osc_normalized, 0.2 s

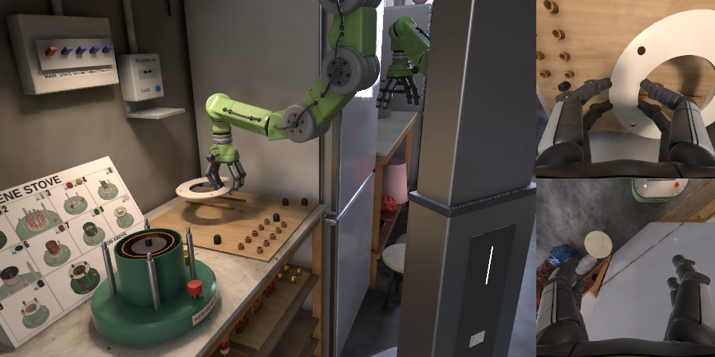R 466 -295 318, 0 0 -100, 0 100 0, 126, tips 18 -74 147, 18 74 147, -18 74 147, -18 -74 147. L 461 388 114, 0 0 -100, 76 66 0, 36, tips 18 26 146, 18 -26 146, -18 -26 145, -18 26 146. Base. Camera -659 726 542, 87 -37 -33, -41 -91 -4

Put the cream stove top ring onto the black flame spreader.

[0.000, 0.000, 0.000, 0.000, 0.000, 0.000, -1.00, 0.000, 0.000, 0.000, 0.000, 0.000, 0.000, 0.000, 0.000, 0.000, 0.000, 0.000, 0.000, -0.154, 0.088, 0.086, 0.000, 0.000, 0.000, 0.67, 0.000, 0.000, 0.000, 0.000, 0.000, 0.000, 0.000, 0.000, 0.000, 0.000, 0.000, 0.000, 0.000, 0.000, 0.000]
